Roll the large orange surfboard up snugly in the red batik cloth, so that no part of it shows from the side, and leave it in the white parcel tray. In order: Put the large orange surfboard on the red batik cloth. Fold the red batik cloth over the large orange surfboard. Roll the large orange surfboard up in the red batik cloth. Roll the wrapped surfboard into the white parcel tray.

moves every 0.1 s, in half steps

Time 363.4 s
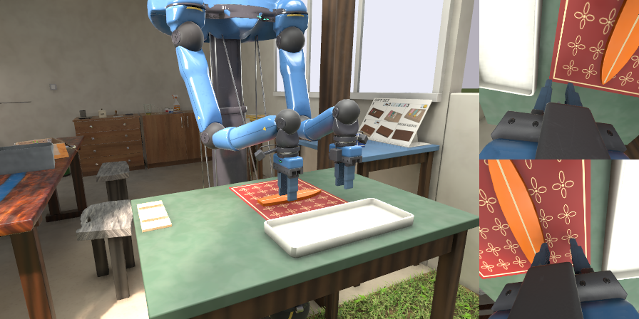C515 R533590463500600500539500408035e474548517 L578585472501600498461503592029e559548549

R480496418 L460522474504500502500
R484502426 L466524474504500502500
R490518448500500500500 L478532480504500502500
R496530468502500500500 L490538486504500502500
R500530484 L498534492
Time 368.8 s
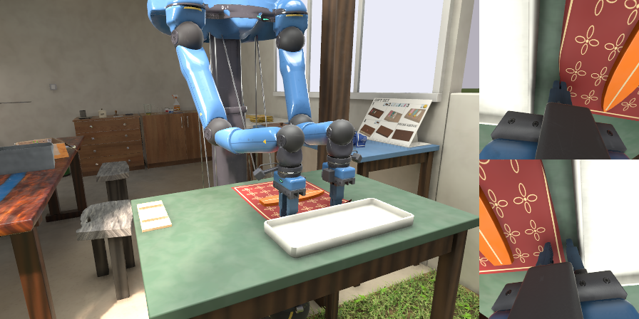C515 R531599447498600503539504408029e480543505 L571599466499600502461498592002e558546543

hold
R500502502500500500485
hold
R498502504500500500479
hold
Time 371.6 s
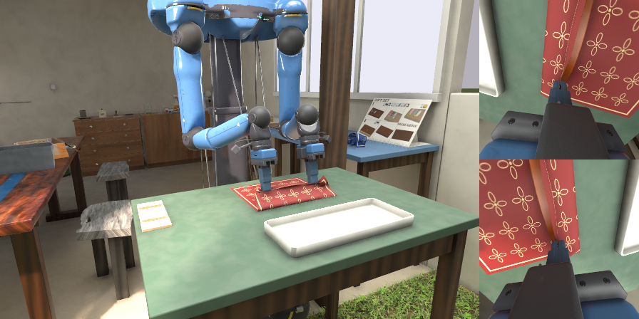C515 R517589478507598482539481410002e453553535 L559589495508598482462519590002e552553580

R484534536498500498500 L488530534498500500500
R488526528 L490524526498500500500
R492516520498500500512 L492516518498500498512
R496508510
L498502502
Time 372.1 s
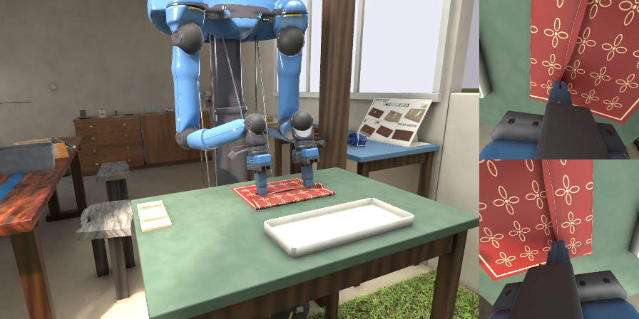C515 R515594484508598480538479410002e446552540 L557593500509598481462521590002e552552589

hold
R500500500 L500500500
hold
hold
hold
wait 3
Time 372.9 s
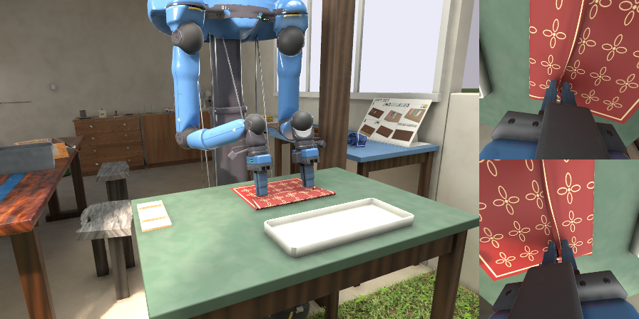C515 R515594484508598481538479410014e446552540 L557594500509598481462521590014e552552589

R496498512502500500500 L496498510502500502500
R490496524506500502503 L490496524506500504503
R482496544510500504500 L482496546510500504500
R474494562512500506509 L474494564512500504510
R468490576514500506500 L466490580512500506500
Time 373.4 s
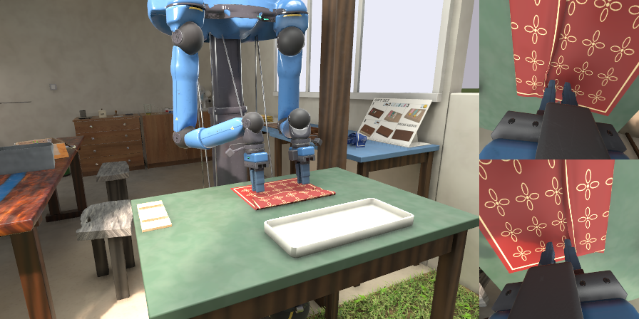C515 R511593493505599487539486409023e442552542 L553593509506599487461514591023e553551594

R467490582514500506506 L463490588512500506506
R466496580512500504500 L465496586512500504500
R470502574508500504500 L468504580510500504500
R474514564506500502500 L474516566
R480524550 L478524552
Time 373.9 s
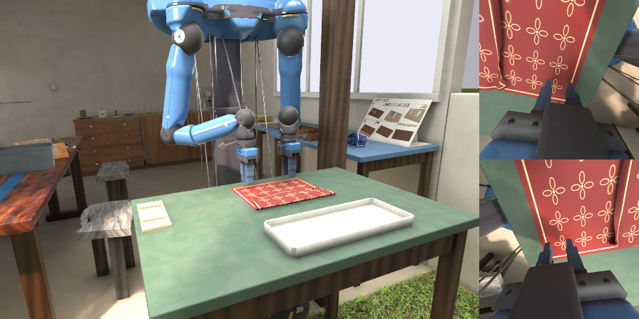C515 R503593513502600495539495408029e429549545 L544593531502600495461505592029e559546610

R484524536 L484522536
R490518524 L492516524
L496508512
R498502502500500500500
L500500498
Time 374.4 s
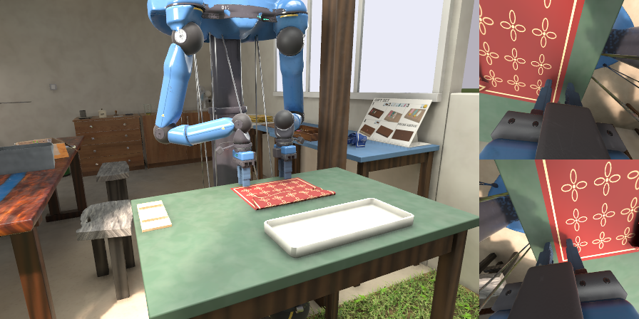C515 R500597519502600496539496408029e423547544 L542596536502600496461505592029e564544615

hold
hold
hold
R504502500500502500500 L502504500500502500500
R508506502 L506512498
R508506502500502500500 L506514498500502500500
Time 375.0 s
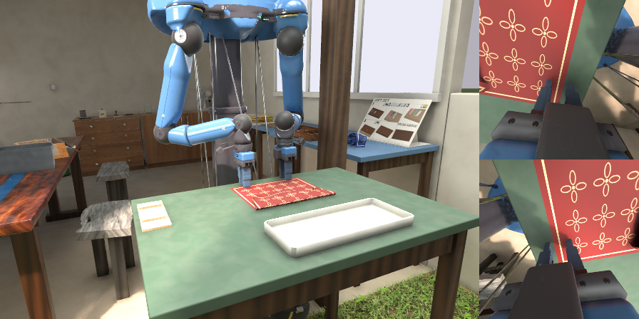C515 R501598519502600496538496408029e424547544 L542598536502600496462504592029e563544615

R504502500 L504510498
L502506498
R500502500
R502504498500500500493 L502504498500500500492
hold
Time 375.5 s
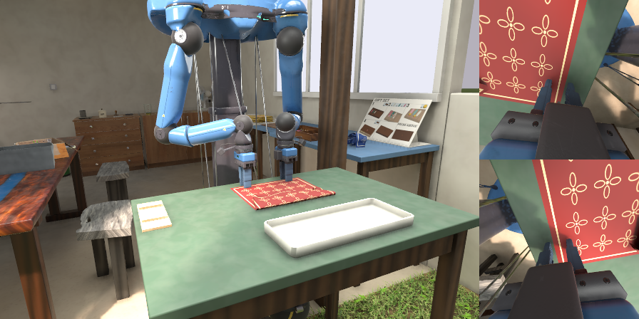C515 R502598519502600496538495408029e424547544 L543599536501600497462504593030e562544615

R502500498500500500486 L502504498498502498485
R500500496 L502504496
R500500496500500500489 L504504494498500500486
R502500496 L504504492
R502500496500500500495 L502504496500500500495
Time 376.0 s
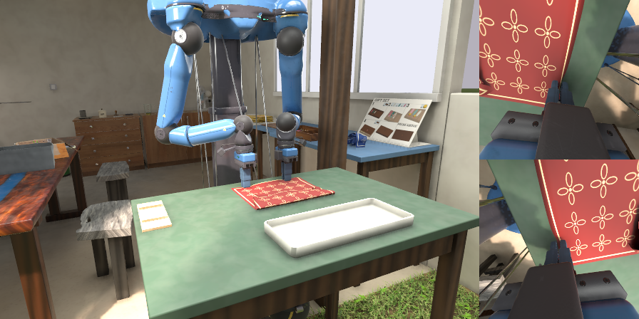C515 R502598518502600496538495408006e425548544 L543599535501600496463504593007e561544615

R502502498 L502504498
hold
R500504498
hold
L502506500
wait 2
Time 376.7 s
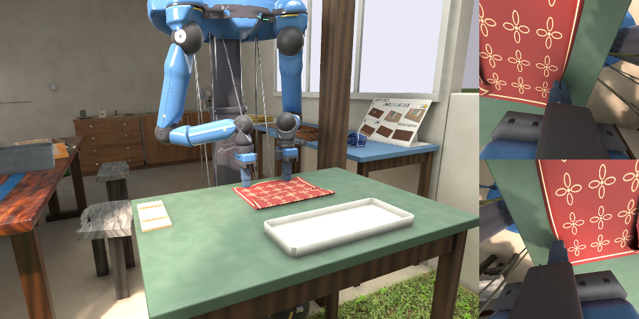C515 R502598518502600496538495408000e425548544 L543599535501600496463504593002e561544615

R500496500502500502500
R500492500
R502490500502500500500
R500490500504500500529
R500492500
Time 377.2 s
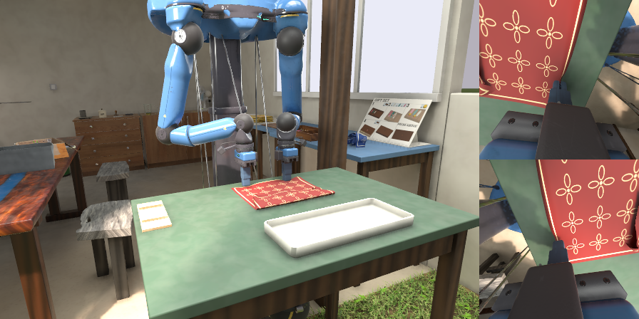C515 R502597518501600498538498407000e426548544 L543599535501600496463504593002e561544615

hold
hold
hold
hold
hold
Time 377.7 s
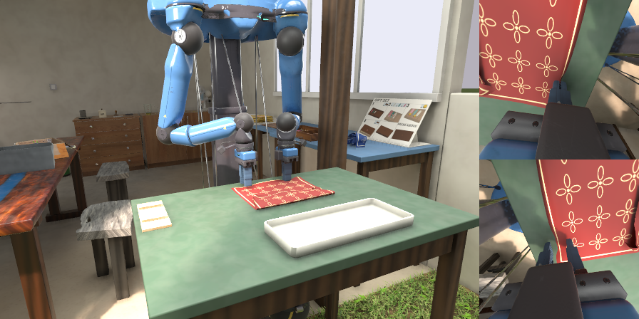C515 R502596518501600498538498407029e426548544 L543599535501600496463504593002e561544615

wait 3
R502504498
R504514494
R502516494
R500512496
R500504498
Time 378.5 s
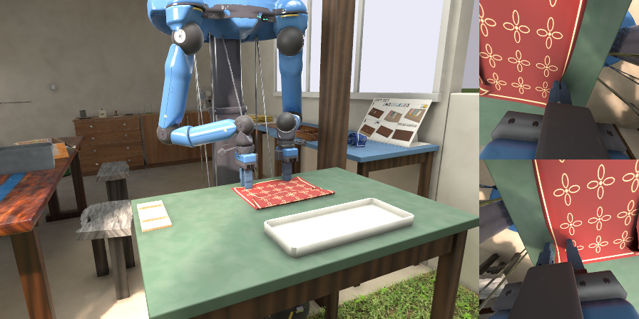C515 R502599517501600498538498408028e427548545 L543599535501600496463504593002e561544615

hold
R500502498500502502493
hold
R502502498500500500486
R502502498
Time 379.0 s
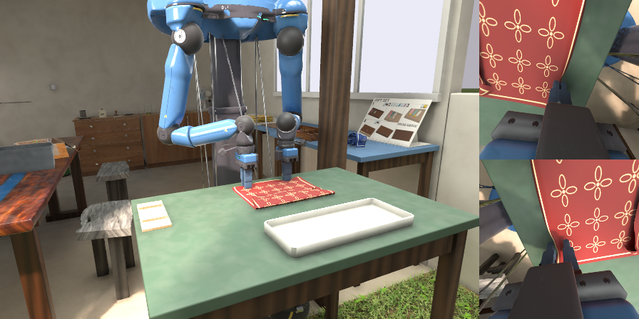C515 R503599517501600498537498407015e427548544 L543599535501600496463504593002e561544615

R500504498500500500492
R500504496500500500493
R500504498502500502495
R500504498
R500504496500500500500
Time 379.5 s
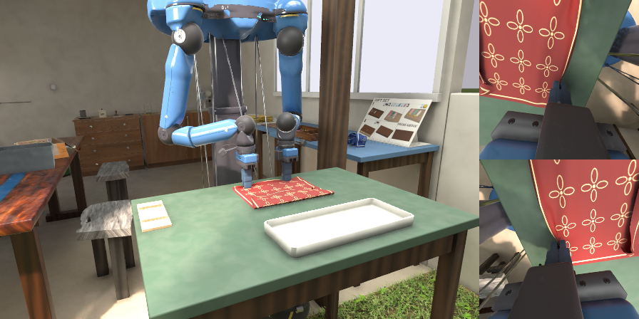C515 R503598516501600498538498407003e428548545 L543599535501600496463504593002e561544615

hold
hold
hold
R500494496 L504494496502500500500
R502480490502500502500 L506480490504500500500
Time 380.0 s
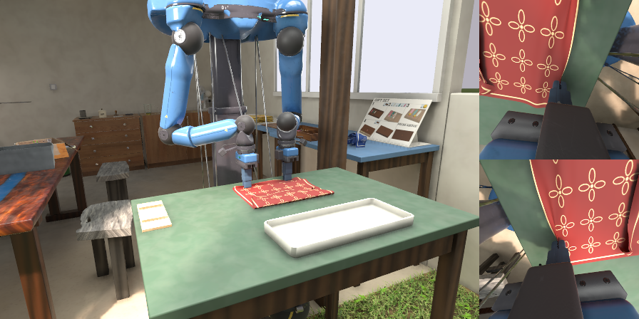C515 R503597516501600498538498407002e428549545 L544597534501600497463504593002e561545614

R508460478 L508458478506500502500
R514444466502500500500 L512440466
R520436452498500494500 L520432450496500502500
R528434440492500488500 L524432434488500500500
R532440430488500484500 L528438422482500500500
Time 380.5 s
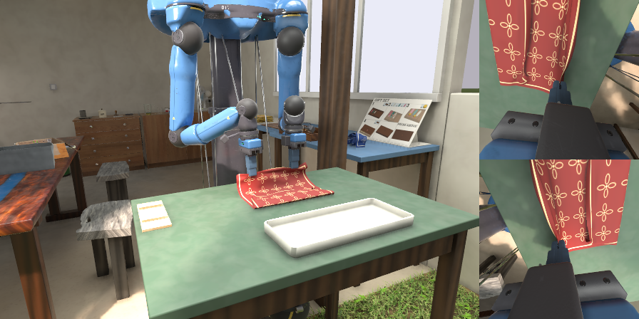C515 R509581503507600496537493407002e438551544 L549581521500600492463507593002e554549602

R534450422488500484500 L531446416478500498500
R533460416488500488500 L533456410480498498500
R535470414488500492500 L535466406484498496500
R535484412 L535482406490500496500
R533498410496502502500 L535498406
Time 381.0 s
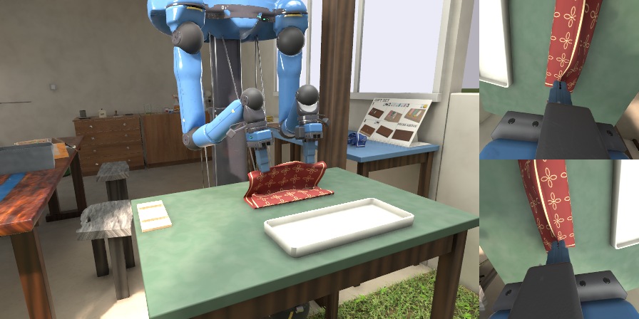C515 R518573480515598488536483408002e454553535 L558572496502598479463520591002e552553581

R531512414500502506500 L535514410504500498500
R530528420506500510500 L534530418512500498500
R526544430514500516500 L530546428522500500500
R520556440516500518500 L528560438526500502500
R516560454512500514500 L522566452520500502500
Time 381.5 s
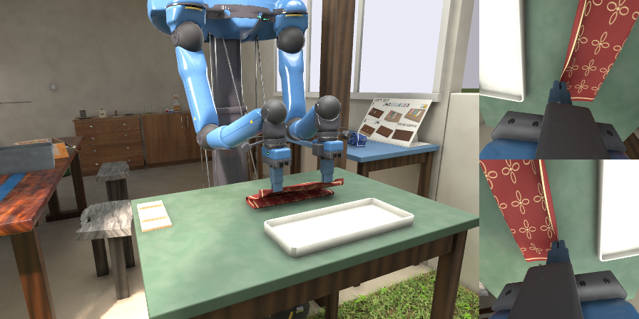C515 R525584460502600498538497407002e470549518 L567584475501600496463504593002e556550555

R512560468506500508500 L514566466512500502500
R508554478502500502500 L508558476506500500500
R506544484 L506546484
R504530490 L504530490
R504516494500500500516 L502516492498500500516
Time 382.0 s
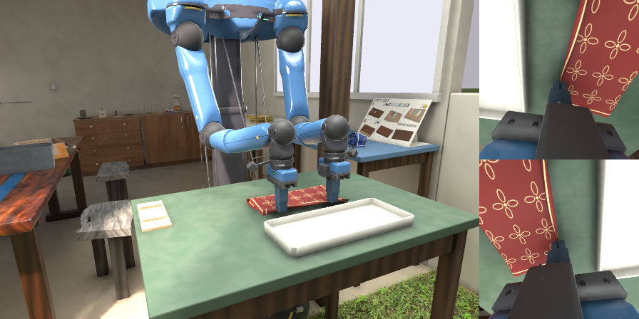C515 R527596455500600500538500407002e474547513 L570596470501600500463500593002e557547548

L502508496
L500502500
hold
hold
hold
